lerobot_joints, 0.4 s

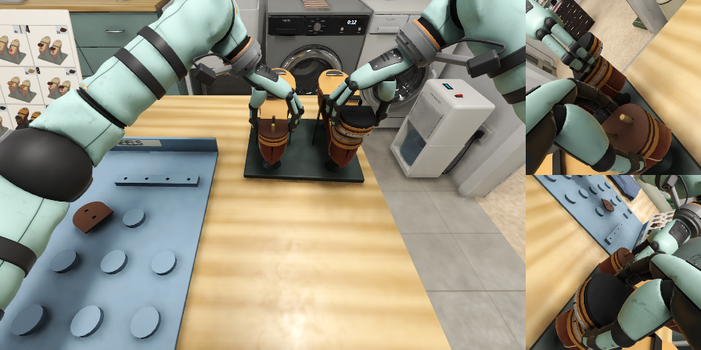R joints 90 55 -32 79 143 -115 -2, 600 -163 164, 1 1 -100, 5 100 1, 58, tips 13 4 105, 17 74 105, 3 75 106. L joints 103 30 -44 59 130 -103 -10, 626 -22 135, 0 0 -100, 5 100 0, 56, tips 13 -5 105, 18 -73 105, 4 -73 105. Torso joints 105. Base. Head 0 29. Camera 257 -1 399, 67 0 -74, 0 -100 0
{"right_j1.pos": 90.1, "right_j2.pos": 55.1, "right_j3.pos": -32.1, "right_j4.pos": 79.2, "right_j5.pos": 142.5, "right_j6.pos": -114.8, "right_j7.pos": -2.4, "right_grip.pos": 72, "right_thumb_x.pos": 13.0, "right_thumb_y.pos": 3.9, "right_thumb_z.pos": 104.5, "right_index_x.pos": 17.5, "right_index_y.pos": 74.5, "right_index_z.pos": 105.3, "right_middle_x.pos": 3.2, "right_middle_y.pos": 74.6, "right_middle_z.pos": 105.5, "left_j1.pos": 102.9, "left_j2.pos": 29.5, "left_j3.pos": -43.8, "left_j4.pos": 58.9, "left_j5.pos": 129.7, "left_j6.pos": -103.2, "left_j7.pos": -10.1, "left_grip.pos": 70, "left_thumb_x.pos": 13.3, "left_thumb_y.pos": -4.5, "left_thumb_z.pos": 104.7, "left_index_x.pos": 17.8, "left_index_y.pos": -73.2, "left_index_z.pos": 105.4, "left_middle_x.pos": 3.6, "left_middle_y.pos": -73.1, "left_middle_z.pos": 105.4, "t1.pos": 105.4, "forward.pos": 0.0, "left.pos": 0.0, "turn_left.pos": 0.0, "pan.pos": -0.1, "tilt.pos": 28.6}

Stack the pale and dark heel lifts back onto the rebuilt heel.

{"right_j1.pos": 90.1, "right_j2.pos": 55.1, "right_j3.pos": -32.0, "right_j4.pos": 79.2, "right_j5.pos": 142.5, "right_j6.pos": -114.8, "right_j7.pos": -2.4, "right_grip.pos": 49, "right_thumb_x.pos": 13.0, "right_thumb_y.pos": 10.4, "right_thumb_z.pos": 104.5, "right_index_x.pos": 17.5, "right_index_y.pos": 69.9, "right_index_z.pos": 105.3, "right_middle_x.pos": 3.2, "right_middle_y.pos": 71.8, "right_middle_z.pos": 104.5, "left_j1.pos": 102.9, "left_j2.pos": 29.5, "left_j3.pos": -43.8, "left_j4.pos": 58.9, "left_j5.pos": 129.7, "left_j6.pos": -103.2, "left_j7.pos": -10.2, "left_grip.pos": 85, "left_thumb_x.pos": 13.3, "left_thumb_y.pos": 1.6, "left_thumb_z.pos": 104.7, "left_index_x.pos": 17.8, "left_index_y.pos": -80.7, "left_index_z.pos": 105.5, "left_middle_x.pos": 3.6, "left_middle_y.pos": -80.7, "left_middle_z.pos": 105.4, "t1.pos": 105.4, "forward.pos": 0.1, "left.pos": -0.1, "turn_left.pos": 0.0, "pan.pos": -0.1, "tilt.pos": 28.6}
